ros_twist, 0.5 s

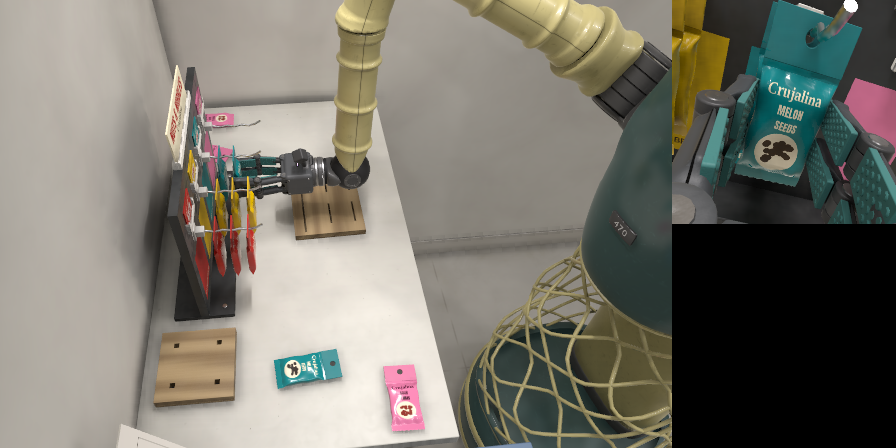R 785 -426 136, 98 -18 -1, -18 -98 0, 46. Base. Camera 836 439 951, -19 -63 -75, -96 28 0

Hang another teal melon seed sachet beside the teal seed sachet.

twist: {linear: {x: 0.000, y: -0.001, z: -0.001}, angular: {x: 0.00, y: 0.00, z: 0.00}}
gripper: {position: 0.068}
cmd_vel: {linear: {x: 0.000, y: 0.000}, angular: {z: 0.000}}
